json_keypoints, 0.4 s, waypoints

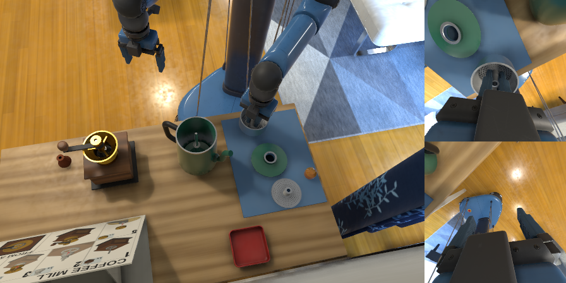R 358 -243 969, 0 0 -100, 0 -100 0, 94. L 398 116 870, 0 0 -100, -30 -96 0, 16. Base. Camera 897 102 1739, -41 -9 -91, -28 96 2
{"right": {"points": [357.2, -243.0, 1088.5, 357.8, -186.1, 968.5, 357.3, -300.1, 968.6]}, "left": {"points": [398.2, 116.1, 989.9, 393.0, 99.2, 869.9, 403.7, 133.6, 870.0]}, "base": [0.0, 0.0, 0.000]}

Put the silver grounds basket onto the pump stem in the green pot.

{"right": {"points": [357.2, -243.0, 1088.7, 357.7, -186.0, 968.7, 357.3, -300.0, 968.8]}, "left": {"points": [436.1, 63.0, 1117.2, 440.7, 50.0, 997.6, 448.3, 68.5, 997.6]}, "base": [0.0, 0.2, 0.000]}
